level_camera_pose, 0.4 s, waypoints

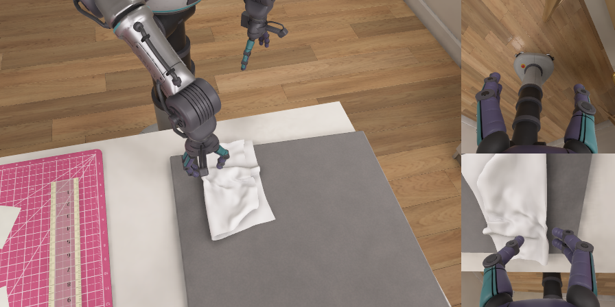R -23 595 390, 10 99 2, -98 10 -19, 33, tips 0 -23 96, 8 22 97, -8 22 97. L 76 608 720, 0 100 0, -52 0 -86, 83, tips 0 50 96, 8 -49 97, -8 -49 97. Camera 1510, 3 82 58, 100 -3 0
R494649348510599502402510481033t500500500i500500500m500500500 L519652430500600500448500414083t500500500i500500500m500500500

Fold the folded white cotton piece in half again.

R495646346510599502402510481034t500499500i500501500m500501500
